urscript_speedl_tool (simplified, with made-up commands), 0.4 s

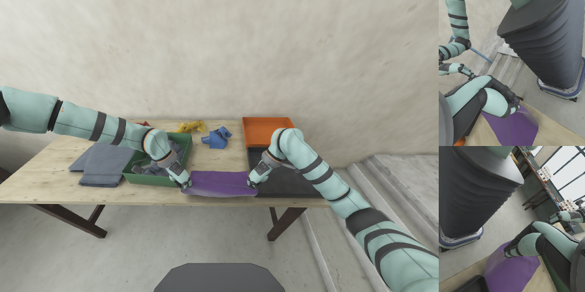R 132 477 274, 8 100 4, -90 9 -42, 0, tips 8 36 105, 15 40 104, 4 37 105. L -138 477 276, -13 99 6, -90 -14 42, 0, tips 12 -36 103, 17 -45 105, 3 -45 104. Base. Head 0 40. Camera 1428, 0 70 71, 100 0 0

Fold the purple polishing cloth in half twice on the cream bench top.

right: speedl(in_tool([0.045, 0.025, 0.034, 0.00, 0.00, 0.00]), a=5)
right: rq_move(255)
right: set_thumb([0.000, 0.000, 0.000])
right: set_index([0.000, 0.000, 0.000])
right: set_middle([0.000, 0.000, 0.000])
left: speedl(in_tool([0.048, -0.027, 0.031, 0.00, 0.00, 0.00]), a=5)
left: rq_move(255)
left: set_thumb([0.000, 0.000, 0.000])
left: set_index([0.000, 0.000, 0.000])
left: set_middle([0.000, 0.000, 0.000])
set_base([0.000, 0.000, 0.000])
set_head([0.00, 0.00])
